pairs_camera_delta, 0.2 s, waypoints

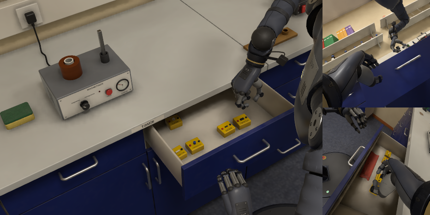R 298 -11 1332, 33 71 63, -82 54 -18, 10, tips 18 29 106, 17 66 108, 6 43 74, -10 40 66, -22 39 60. L 209 212 1180, -15 -38 91, 13 91 40, 32, tips 15 -23 124, 21 -70 125, 4 -70 125, -12 -70 122, -27 -72 109. Camera 1093, -7 -72 -69

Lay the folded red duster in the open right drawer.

R: position x=-11 y=-7 z=-6 grip=-1 thumb thumb_x=+0 thumb_y=-1 thumb_z=+1 index index_x=+0 index_y=+0 index_z=+0 middle middle_x=+0 middle_y=+0 middle_z=+0 ring ring_x=+0 ring_y=+0 ring_z=+0 little little_x=+0 little_y=+0 little_z=+0 | L: position x=+0 y=+0 z=+0 rotation rx=-0.3 ry=+0.1 rz=+0.2 grip=-1 thumb thumb_x=+0 thumb_y=+0 thumb_z=+0 index index_x=+1 index_y=+0 index_z=+0 middle middle_x=+0 middle_y=+0 middle_z=+0 ring ring_x=+0 ring_y=+1 ring_z=+0 little little_x=+0 little_y=+0 little_z=+0
